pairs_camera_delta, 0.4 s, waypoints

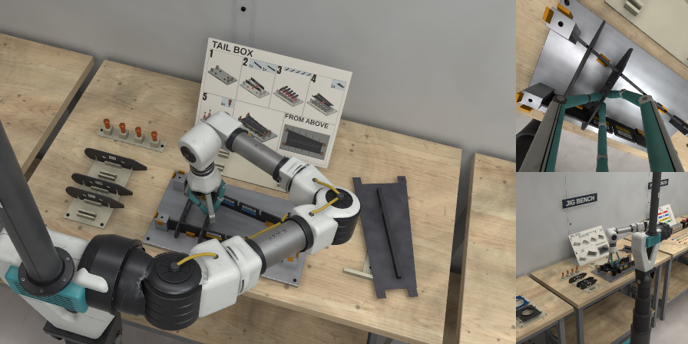R -131 107 1626, 2 58 81, 96 21 -17, 12, tips 0 -7 199, 12 9 200, -13 8 199. Base. Camera 1446, 6 -58 -81

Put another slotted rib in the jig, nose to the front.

position x=-27 y=-41 z=-24 rotation rx=-0.1 ry=+2.8 rz=+5.4 grip=+19 thumb thumb_x=+0 thumb_y=-14 thumb_z=+0 index index_x=+6 index_y=+2 index_z=-1 middle middle_x=-7 middle_y=+3 middle_z=+0 | base forward=+0 left=+0 turn_left=+0.0
